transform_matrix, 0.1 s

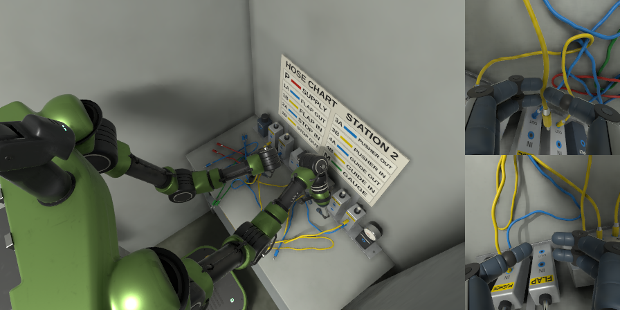R 632 -133 153, 0 0 -100, 17 99 0, 23, tips 0 -21 130, 12 19 130, -12 19 131. L 574 138 97, 22 3 -98, -42 90 -7, 0, tips 0 10 129, 12 -8 131, -12 -7 131. Base. Camera 212 -380 1277, 22 48 -85, 83 -54 -10
right matrix: -0.985 0.171 0.002 0.632 0.171 0.985 0.001 -0.133 -0.001 0.001 -1.000 0.153; gripper: 0.023; thumb: 0.000 -0.021 0.130; index: 0.012 0.019 0.130; middle: -0.012 0.019 0.131
left matrix: -0.881 -0.420 0.216 0.574 -0.425 0.905 0.030 0.138 -0.208 -0.066 -0.976 0.097; gripper: 0.000; thumb: 0.000 0.010 0.129; index: 0.012 -0.008 0.131; middle: -0.012 -0.007 0.131
base: 0.000 0.000 0.000

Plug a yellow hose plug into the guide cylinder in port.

right matrix: -0.985 0.171 0.002 0.632 0.171 0.985 0.000 -0.133 -0.002 0.001 -1.000 0.153; thumb: 0.000 -0.021 0.129
left matrix: -0.936 -0.327 0.132 0.581 -0.327 0.945 0.028 0.146 -0.134 -0.017 -0.991 0.097; thumb: 0.000 0.002 0.125; index: 0.012 -0.003 0.127; middle: -0.012 -0.001 0.128
